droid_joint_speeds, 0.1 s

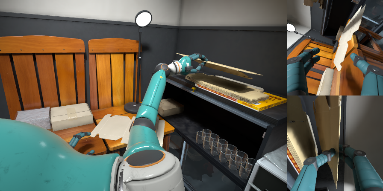R joints 112 11 33 67 -92 -50 47, 812 -411 499, 53 -83 16, -11 12 99, 0, tips 0 -6 143, 12 8 146, -12 8 146. L joints 88 65 -99 125 -58 -74 136, 546 97 110, 91 -42 -1, -14 -28 -95, 79, tips 0 49 146, 12 -47 147, -12 -47 147. Torso joints 139. Base. Camera -41 -242 626, 92 13 -37, 17 -98 5

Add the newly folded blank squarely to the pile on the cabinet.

[0.28, 0.42, -0.15, -0.97, -0.40, -0.41, 0.70, 1.00, 0.000, 0.000, 0.000, 0.000, 0.000, 0.000, 0.000, 0.000, 0.000, 0.00, 0.00, 0.00, 0.00, 0.00, 0.00, 0.00, 0.37, 0.000, 0.000, 0.000, 0.000, 0.000, 0.000, 0.000, 0.000, 0.000, 0.000, 0.000, 0.000, 0.00]
